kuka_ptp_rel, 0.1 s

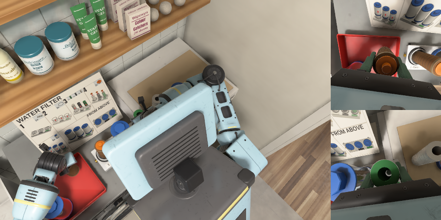R joints 128 33 -99 125 -118 84 -85, 495 -105 147, 56 0 -83, 0 -100 0, 54. L joints 132 58 -100 112 90 -81 44, 509 281 151, 22 -4 -98, -18 -98 0, 55. Torso joints 416. Base. Camera 85 157 1164, 31 -34 -89, -66 -75 6

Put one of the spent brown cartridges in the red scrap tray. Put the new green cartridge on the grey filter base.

R: PTP_REL {A1 -0.31, A2 -0.04, A3 -0.22, A4 -0.11, A5 -0.43, A6 -0.16, A7 0.06}
R: GRIP(44.3)
L: PTP_REL {A1 -0.52, A2 0.06, A3 -0.17, A4 0.11, A5 -0.50, A6 0.46, A7 0.10}
L: GRIP(45.5)
